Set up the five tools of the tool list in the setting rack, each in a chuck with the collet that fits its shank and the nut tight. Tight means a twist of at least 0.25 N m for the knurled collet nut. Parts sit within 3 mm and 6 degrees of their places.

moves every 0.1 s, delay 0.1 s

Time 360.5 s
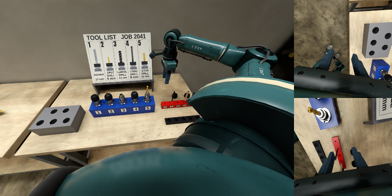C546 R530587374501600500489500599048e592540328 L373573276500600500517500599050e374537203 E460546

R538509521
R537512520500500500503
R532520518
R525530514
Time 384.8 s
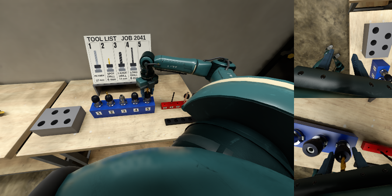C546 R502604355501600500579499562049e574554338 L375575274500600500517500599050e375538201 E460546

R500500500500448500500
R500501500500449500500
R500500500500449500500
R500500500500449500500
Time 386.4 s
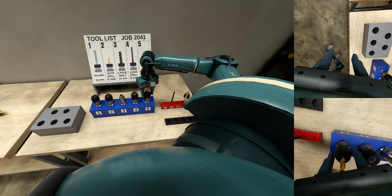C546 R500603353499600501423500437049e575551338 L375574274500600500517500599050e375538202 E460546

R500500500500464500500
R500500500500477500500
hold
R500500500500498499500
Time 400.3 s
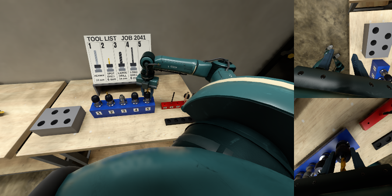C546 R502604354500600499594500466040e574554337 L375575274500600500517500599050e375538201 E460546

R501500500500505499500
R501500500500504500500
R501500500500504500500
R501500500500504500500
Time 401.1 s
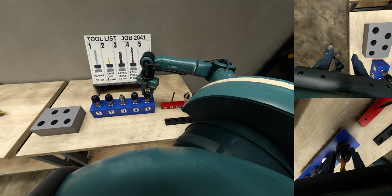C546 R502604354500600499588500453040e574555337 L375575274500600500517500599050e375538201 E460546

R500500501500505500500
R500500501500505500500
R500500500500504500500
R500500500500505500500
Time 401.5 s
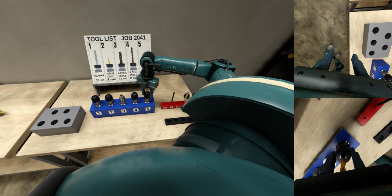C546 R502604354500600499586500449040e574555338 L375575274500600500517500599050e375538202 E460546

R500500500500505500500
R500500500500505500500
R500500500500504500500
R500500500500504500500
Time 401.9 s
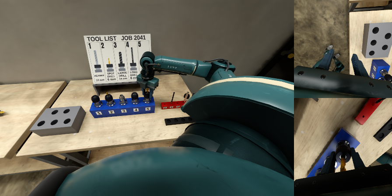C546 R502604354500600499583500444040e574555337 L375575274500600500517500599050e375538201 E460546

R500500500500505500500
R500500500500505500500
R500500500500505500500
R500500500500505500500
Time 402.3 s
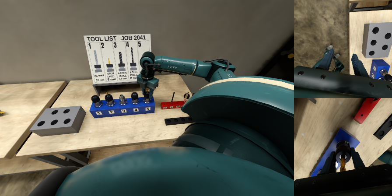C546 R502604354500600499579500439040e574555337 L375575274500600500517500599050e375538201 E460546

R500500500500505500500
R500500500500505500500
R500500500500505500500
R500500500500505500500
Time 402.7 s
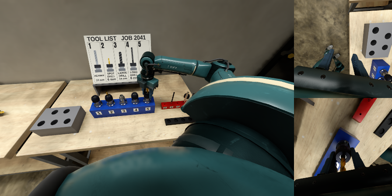C546 R502604354500600499576500435040e574555337 L375575274500600500517500599050e375538201 E460546

R500500500500505500500
R500500500500505500500
R500500500500505500500
R500500500500505500500
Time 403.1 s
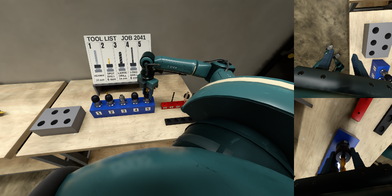C546 R502604353500600499572500430040e574555337 L375575274500600500517500599050e375538201 E460546

R500500500500505500500
R500500500500505500500
R500500500500505500500
R500500500500505500500
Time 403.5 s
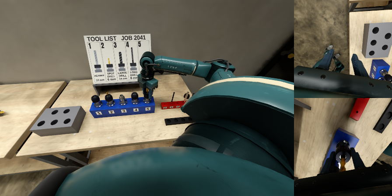C546 R502604353500600499567500426040e574555337 L375575274500600500517500599050e375538201 E460546

R500500500500505500500
R500500500500505500500
R500500500500505500500
R500500500500505500500
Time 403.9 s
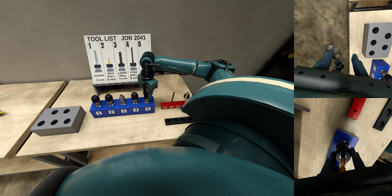C546 R502604353500600499563500423040e574555337 L375575274500600500517500599050e375538201 E460546

R500500500500505500500
R500500500500505500500e501496501
R500500500500505500500
R501500500500506500500
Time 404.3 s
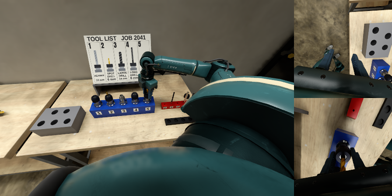C546 R502604353500600499560500420040e574555338 L375575274500600500517500599050e375538201 E460546

R500500500500499500500 L500500500
hold
R500500500500498500500
hold
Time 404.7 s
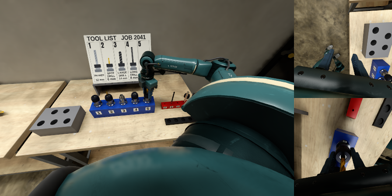C546 R502604353500600499559500419040e574554338 L375574274500600500517500599050e375538201 E460546

hold
R500500500500502500500
R500500500500504500500
R500500500500505500500
R500500500500505500500
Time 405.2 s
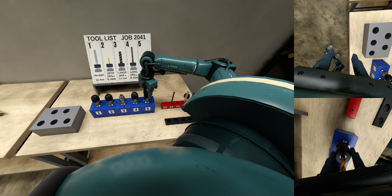C546 R502604353500600499556500417040e574554338 L375574274500600500517500599050e375538201 E460546

R500500500500506500500
R500500500500506500500
R500500500500505500500
R500500500500504500500
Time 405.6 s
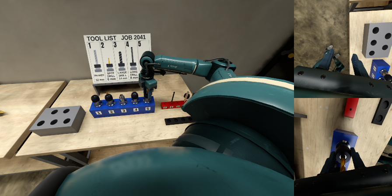C546 R502604353500600500552500414040e574554338 L375574274500600500517500599050e375538201 E460546

R500500500500503500500
R500500500500503500500
R500500500500504500500
hold
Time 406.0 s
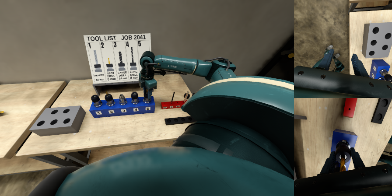C546 R502604353500600500549500413040e574554338 L375574274500600500517500599050e375538201 E460546

R500500500500503500500
R500500500500503500500
R500500500500503500500
R500500500500503500500
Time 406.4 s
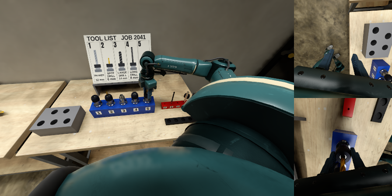C546 R502604353500600500547500412040e574554338 L375574274500600500517500599050e375538201 E460546

R500500500500503500500
R500500500500504500500
R500500500500505500500
R500500500500506500500
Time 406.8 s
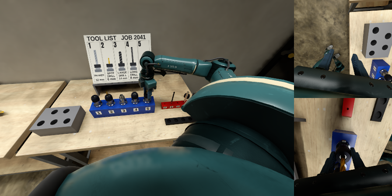C546 R502604353500600500544500410040e574554338 L375574274500600500517500599050e375538201 E460546

R500500500500507500500
R500500500500507500500
R500500500500506500500
R500501500500506500500
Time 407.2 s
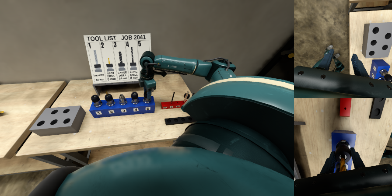C546 R502604353500600500537500407040e574554338 L375574274500600500517500599050e375538201 E460546

hold
hold
R500501500500502500514
hold
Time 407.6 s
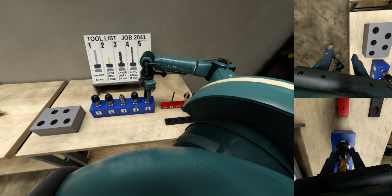C546 R502604353500600500534500406040e574554338 L375574274500600500517500599050e375538202 E460546

hold
hold
hold
hold
R500497500500498500500
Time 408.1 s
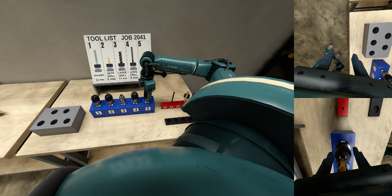C546 R502604353500600500533500406054e574554338 L375574274500600500517500599050e375538201 E460546

R500494500500496500500
R500490500500494500500
R500487500500492500500
R500483501500489500500
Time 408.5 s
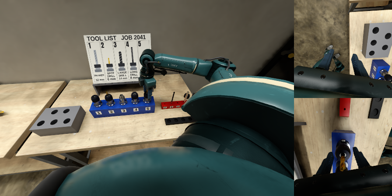C546 R502600353500600500541500409054e574553338 L375574274500600500517500599050e375538201 E460546

R500479500500487500500
R499475500500484500500
R499473500500483500500
R501472500500482500500
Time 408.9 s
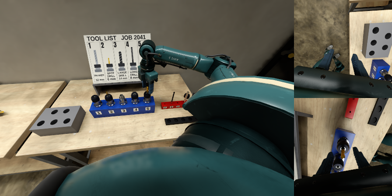C546 R502589353499600500561500420054e573551339 L375574274500600500517500599050e375538201 E460546

R503474500500482500500
R507480501500482500500
R511487501500482499503
R515494502500482499500
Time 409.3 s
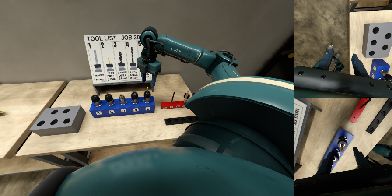C546 R505581354500600500580500440054e574548339 L375574274500600500517500599050e375538201 E460546

R517498503500482500496
R518501503500482500500
R519501502500482500500
R520502502499482500500
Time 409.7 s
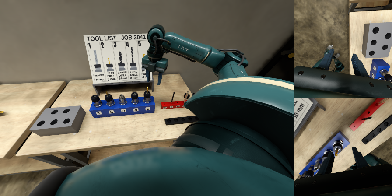C546 R513580355500600500593500464050e581546335 L375574274500600500517500599050e375538201 E460546

R520502502499482500500
R520502502500482500500
R520501502501482500496
R520500502500482500500
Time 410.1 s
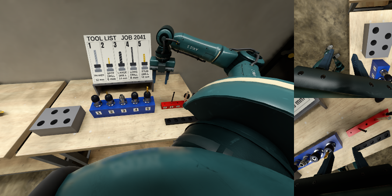C546 R522581357500600500600500490046e589543330 L375574274500600500517500599050e375538201 E460546

R520500502500482500500
R520501502500481500500
R520502503500481500500
R520502503500482500500
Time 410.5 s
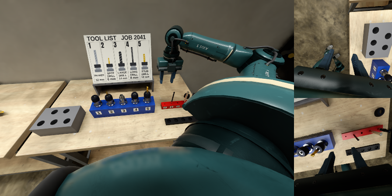C546 R530582358500600500598500518046e595539324 L375574274500600500517500599050e375538201 E460546

R520501502500482500496
R520501502500482500500
R520501502500482500496
R519501502500482500500
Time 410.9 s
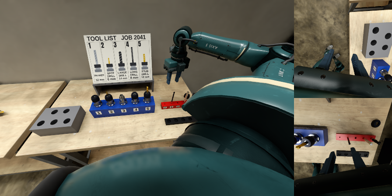C546 R539582359500600500590500544042e601535318 L375574274500600500517500599050e375538201 E460546

R519502502500482500500
R520502503500482499500
R520502503500482500497
R520501503500481500500
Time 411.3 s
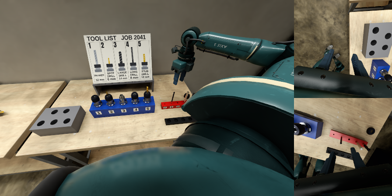C546 R547583361501600500575500566039e604531313 L375574274500600500517500599050e375538201 E460546

R520501503500481500500
R519501502500482500500e507497489
R519501503500482500500
R519501503500482500500
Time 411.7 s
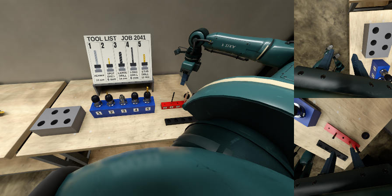C546 R555584362500600500554500584039e608530308 L375575274500600500517500599050e375537201 E460546

R520501503500482500496
R520500503500482500500
R520501502500482500500
R519502502500482500500
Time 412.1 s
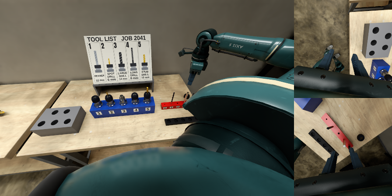C546 R563585363500600500529500596035e610528303 L375575274500600500517500599050e375538201 E460546

R520502503500482500500
R519503503500482500500
R518505502500482500497
R516510501501483500507
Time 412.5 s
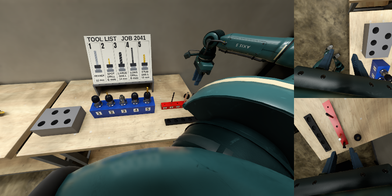C546 R571586364500600500502500600032e611527300 L375575274500600500517500599050e375538201 E460546

R515516501501486499500
R510527500500492499500
R505537500
R501540500e498506506
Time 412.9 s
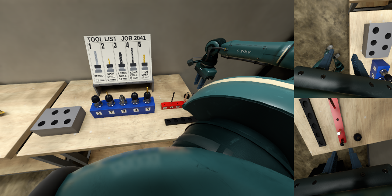C546 R575597365501600500489500599032e611526299 L375575274500600500517500599050e375538201 E460546

R500536500
R500530500
R500524500
R500517499
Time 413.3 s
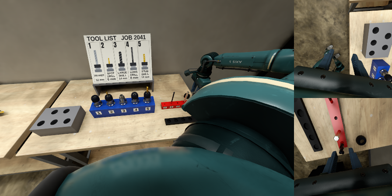C546 R575610364501600500489500599032e610528302 L375574274500600500517500599050e375538201 E460546

R500510500
R500505500
hold
hold
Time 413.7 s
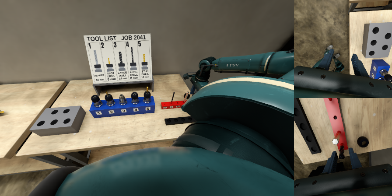C546 R575613364501600500489500599032e609528303 L375575274500600500517500599050e375538201 E460546

hold
R499500499500500500490
R499500499500500500468
R500500499
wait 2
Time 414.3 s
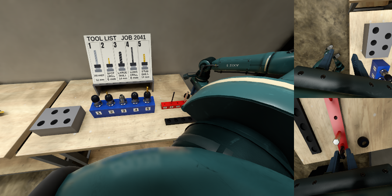C546 R575613364501600500489500599014e610528303 L375575274500600500517500599050e375538201 E460546

hold
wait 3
R500497500
R500493500
R500487500
